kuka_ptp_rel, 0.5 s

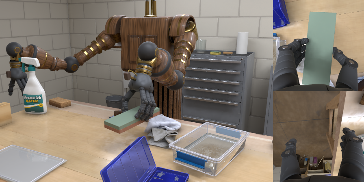R joints 51 23 62 16 -115 -102, 662 -452 59, 0 0 -100, 0 100 0, 126, tips 0 -75 145, 23 74 147, 0 74 147, -23 74 147. L joints 50 9 73 8 -97 75, 769 314 112, 45 0 -89, -19 -98 -10, 70, tips 0 46 145, 23 -35 146, 0 -41 147, -23 -40 146. Torso joints 747. Camera 1570 800 436, -83 -49 -25, -51 86 -1

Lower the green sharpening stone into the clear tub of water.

L: PTP_REL {A1 -2.06, A2 10.78, A3 2.35, A4 9.58, A5 -0.85, A6 -1.68}
L: GRIP(54.6)
